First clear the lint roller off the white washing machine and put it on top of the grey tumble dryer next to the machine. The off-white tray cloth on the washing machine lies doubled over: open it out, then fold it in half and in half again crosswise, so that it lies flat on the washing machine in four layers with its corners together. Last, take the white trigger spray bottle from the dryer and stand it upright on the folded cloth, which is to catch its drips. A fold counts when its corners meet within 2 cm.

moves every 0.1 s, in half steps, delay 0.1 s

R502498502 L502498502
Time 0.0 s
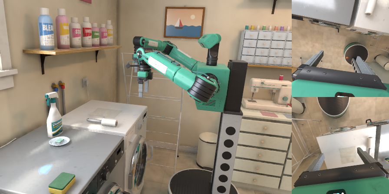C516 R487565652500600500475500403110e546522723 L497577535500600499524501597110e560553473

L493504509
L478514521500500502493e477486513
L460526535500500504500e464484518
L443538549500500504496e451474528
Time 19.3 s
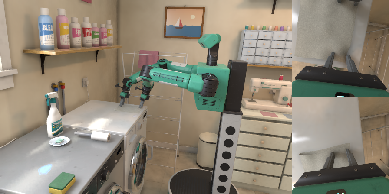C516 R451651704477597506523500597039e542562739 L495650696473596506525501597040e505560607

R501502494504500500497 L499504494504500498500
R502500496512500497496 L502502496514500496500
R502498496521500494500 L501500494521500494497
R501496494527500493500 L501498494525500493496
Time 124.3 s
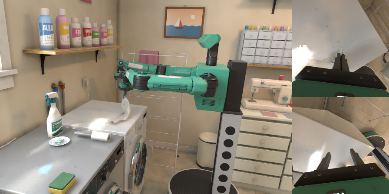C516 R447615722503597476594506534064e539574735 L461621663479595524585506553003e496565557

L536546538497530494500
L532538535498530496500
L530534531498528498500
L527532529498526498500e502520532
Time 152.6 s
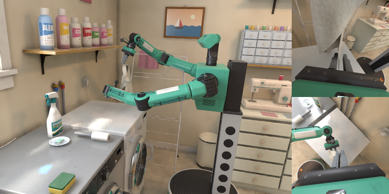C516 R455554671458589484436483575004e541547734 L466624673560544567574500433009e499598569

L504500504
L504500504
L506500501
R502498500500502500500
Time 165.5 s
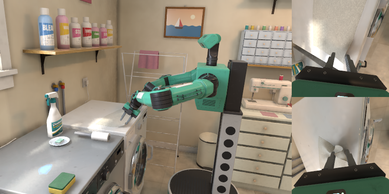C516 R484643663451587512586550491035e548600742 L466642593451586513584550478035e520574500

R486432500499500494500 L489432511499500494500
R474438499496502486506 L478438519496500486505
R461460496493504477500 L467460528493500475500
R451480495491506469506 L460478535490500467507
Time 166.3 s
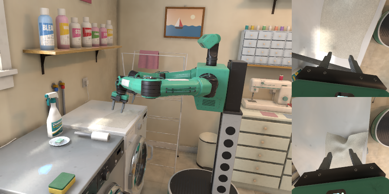C516 R467628661483599505597517482057e538590729 L452627604484599504595517475057e508564517

R459492496491504477500 L467490530493500477500e465496582
R474492497494504485500 L480492520496500484500e478502557
L493496509e487504532
R500496500500500500500 L500496502500500500500
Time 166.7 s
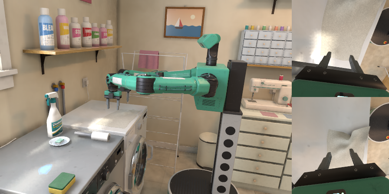C516 R459627660500600499598500478061e532586717 L445626610500600500597500476061e501563533

hold
hold
R502500502
hold
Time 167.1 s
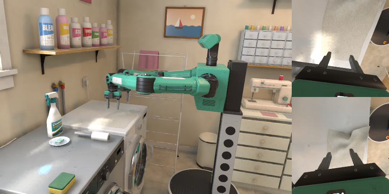C516 R459627660500600500598500479061e532586717 L446626610500600500597500475061e501563533

R502500502
R502500502
hold
hold
R500516486500500500507 L506518501
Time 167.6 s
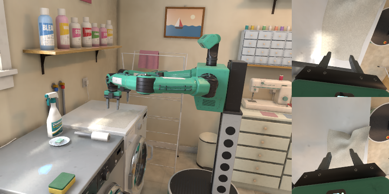C516 R459627660500600500598500479061e532586717 L445626609500600500597500476061e501563533

R497534470500500500521 L508542503498502500504
R493554454 L508562501
R492564445500500500529 L510570503500502500500
R495560450 L510564503500502500500e499528506
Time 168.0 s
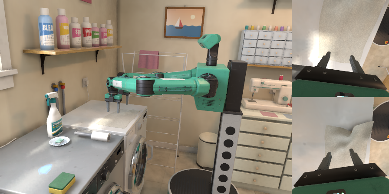C516 R457635655500600500598500479061e531589711 L446634610500600500597500475065e500567534

R496548464 L508548501500502500500
R500536482500500502500 L506534501
R503532494 L504530502
R502530500 L502528502
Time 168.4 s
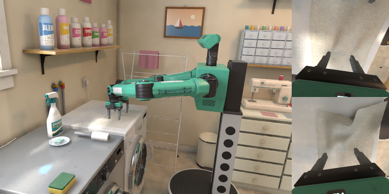C516 R456646646500600500598500479090e530594703 L448646610500600500596500473065e500572534

R502526500 L502524502
R502514500 L502512502
L504506500
R502502502
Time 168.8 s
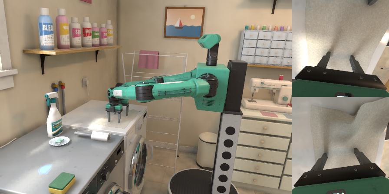C516 R456651646500600500598500479090e531596702 L448651610500600500596500474065e500575535

hold
R502502504
R506502519
R508500537
R509500549
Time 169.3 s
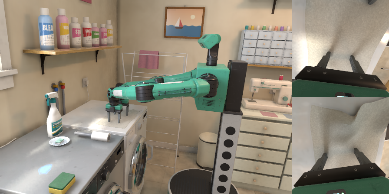C516 R456651647500600500598500479090e531596703 L448651610500600500596500474065e500575535

R510500551
R510500551
R510500553
R510500553
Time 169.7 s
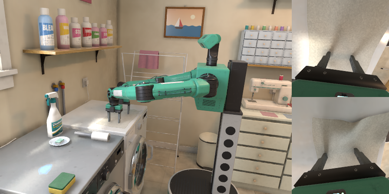C516 R458651657500600500598500479090e533597712 L448651610500600500596500473065e500575535

R510500551
R510500551
R510500551
R510500551
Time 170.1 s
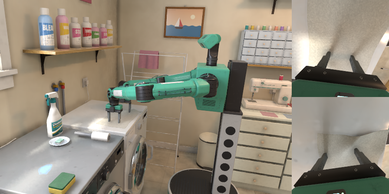C516 R459651667500600500598500479090e536598721 L448651610500600500596500473065e500575535

R508500551
R508500551
R510500551
R509494549
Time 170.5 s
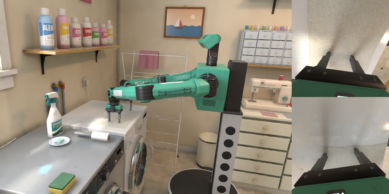C516 R461651678500600500598500479090e540598729 L448651610500600500596500474065e500575535

R509482543
R504446518
R498414486500500500490
R494420446
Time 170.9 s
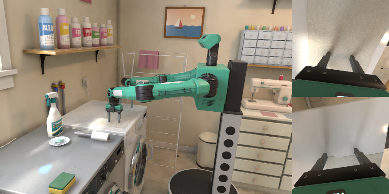C516 R462646686500600500598500479090e542595735 L448651610500600500596500474065e500575535

R493446418500500500484
R492466406
R492474410500500500496
R496482428
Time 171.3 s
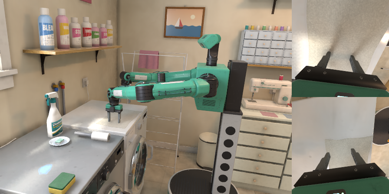C516 R460633671500600500598500479070e536589725 L448651610500600500596500473065e500575535

R499488452
R500494478
hold
hold
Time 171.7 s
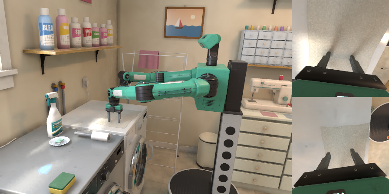C516 R459631659500600500598500479066e532587717 L448651610500600500596500473065e500575535

R508516499500504500497
R514536496500506500495
R520552498500508500500
R522556498500512500500
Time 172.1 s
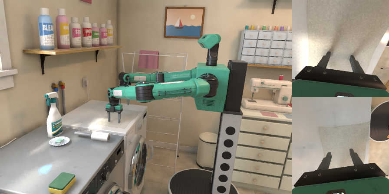C516 R461635659500600500597500476061e533590717 L448651610500600500596500474065e500575535

R520552496500510500500
R512538497500506500500
R506532499
R504528502
